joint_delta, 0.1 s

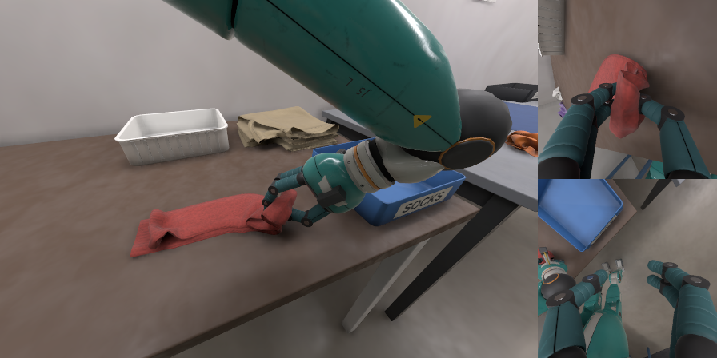R joints 85 83 -58 108 -76 99 -33, 415 -317 281, 1 1 -100, -20 -98 -1, 56, tips 0 -37 146, 12 36 147, -12 36 147. L joints 95 2 -104 68 -101 102 -20, 427 29 33, 20 68 -71, -20 -68 -71, 0, tips 0 8 145, 12 -10 148, -12 -9 148. Torso joints 485. Base. Head 8 35. Camera 195 12 258, 81 11 -57, 14 -99 0

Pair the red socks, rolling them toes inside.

R500500500500500500500501t500500500i500500500m500500500 L500503501505500499502499t500480489i500520490m500519490 B500500500
